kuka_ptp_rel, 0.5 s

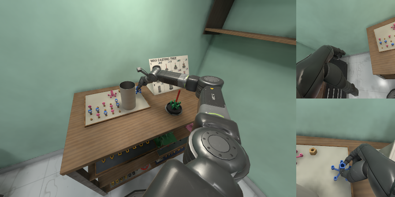R joints 86 78 -90 83 71 -39 66, 573 -536 86, 32 34 -89, 73 -69 0, 3, tips 15 35 124, 16 60 125, 7 45 63, -10 41 57, -22 42 51. L joints 139 20 -66 88 97 -116 71, 368 50 510, 0 1 -100, -100 0 0, 96, tips 15 12 123, 21 -106 124, 4 -106 125, -13 -107 122, -28 -104 102. Torso joints 251. Head -49 37. Camera 97 -68 530, 48 -60 -64, -75 -66 6

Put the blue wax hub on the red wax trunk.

R: PTP_REL {A1 2.15, A2 15.39, A3 4.87, A4 13.27, A5 5.71, A6 -5.92, A7 -6.67}
R: GRIP(0.0)
R: SET_thumb({thumb_x 1.0, thumb_y 4.9, thumb_z -1.4})
R: SET_index({index_x 1.1, index_y -2.6, index_z -0.7})
R: SET_ring({ring_x 0.5, ring_y 1.0, ring_z -1.0})
